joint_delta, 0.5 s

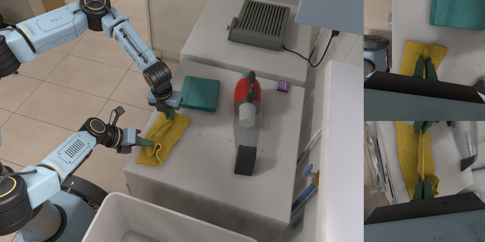R joints 87 -19 -114 74 -142 49 24, 450 268 44, 60 47 -65, 74 0 68, 3. L joints 99 64 -116 96 83 -67 -55, 476 410 40, 15 7 -99, 99 0 15, 7. Torso joints 274. Camera 724 -198 858, -19 58 -79, 94 33 1

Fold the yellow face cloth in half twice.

R524509517510527503481497 L514496512495512477494501
